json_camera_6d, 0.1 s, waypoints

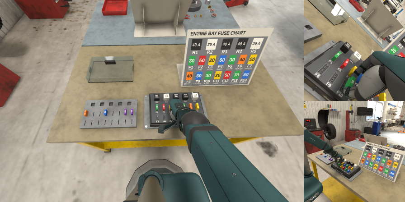R 95 63 563, 0 47 88, -4 -88 47, 13, tips 16 27 124, 15 65 126, 7 45 63. Base. Head 88 62. Camera 613, 0 -47 -88
{"arm": {"position": [0.095, 0.063, 0.563], "rotation": [-0.999, 0.033, -0.016, -0.037, -0.882, 0.470], "gripper": 0.013, "thumb": [0.016, 0.027, 0.124], "index": [0.015, 0.065, 0.126], "middle": [0.007, 0.045, 0.063]}, "base": [0.000, 0.000, 0.000], "head": [1.536, 1.082]}

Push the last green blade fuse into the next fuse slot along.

{"arm": {"position": [0.095, 0.064, 0.564], "rotation": [-0.999, 0.033, -0.018, -0.038, -0.882, 0.469], "gripper": 0.000, "thumb": [0.017, 0.043, 0.120], "index": [0.018, 0.048, 0.120], "middle": [0.007, 0.045, 0.063]}, "base": [0.001, 0.000, 0.000], "head": [1.530, 1.081]}
